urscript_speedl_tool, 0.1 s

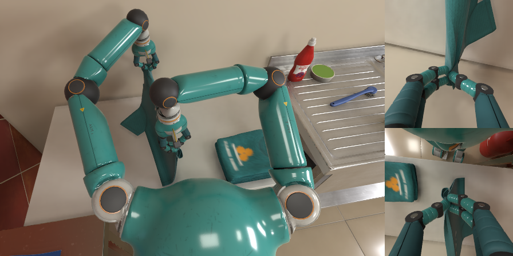R -52 599 381, 5 100 2, -95 5 -32, 0, tips 0 -6 142, 12 5 144, -12 7 145. L -188 600 780, -4 97 24, -95 4 -32, 0, tips 0 8 143, 12 -8 144, -12 -7 144. Base. Camera 842, 0 80 60, 100 0 0

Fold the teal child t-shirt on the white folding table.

speedl(in_tool([-0.006, -0.006, -0.069, 0.06, -0.03, -0.17]), a=5) # right
rq_move(255) # right
set_thumb([0.000, 0.000, 0.000]) # right
set_index([0.000, 0.000, 0.000]) # right
set_middle([0.000, 0.000, 0.000]) # right
speedl(in_tool([-0.027, 0.057, -0.068, 0.05, -0.01, -0.19]), a=5) # left
rq_move(255) # left
set_thumb([0.000, 0.000, 0.000]) # left
set_index([0.000, 0.000, 0.000]) # left
set_middle([0.000, 0.000, 0.000]) # left
set_base([0.000, 0.000, 0.00])
